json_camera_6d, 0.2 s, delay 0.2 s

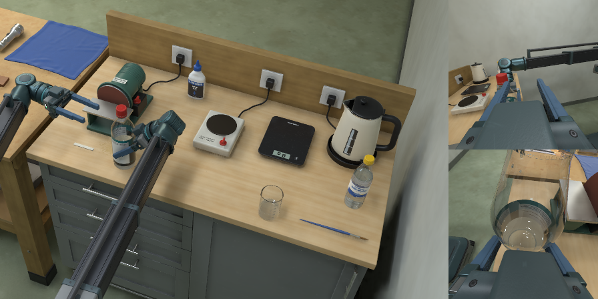R -336 -9 1821, -74 29 61, 32 -65 69, 75. L -415 -112 1681, 89 37 -28, -46 61 -65, 60. Camera 1397, 8 -70 -71
{"right": {"position": [-0.336, -0.009, 1.821], "rotation": [-0.593, -0.705, -0.390, 0.316, -0.649, 0.692], "gripper": 0.075}, "left": {"position": [-0.415, -0.112, 1.681], "rotation": [0.066, -0.706, -0.706, -0.460, 0.606, -0.649], "gripper": 0.060}}

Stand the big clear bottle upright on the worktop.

{"right": {"position": [-0.336, -0.003, 1.827], "rotation": [-0.591, -0.705, -0.391, 0.316, -0.649, 0.692], "gripper": 0.065}, "left": {"position": [-0.415, -0.107, 1.687], "rotation": [0.066, -0.705, -0.706, -0.460, 0.606, -0.649], "gripper": 0.060}}
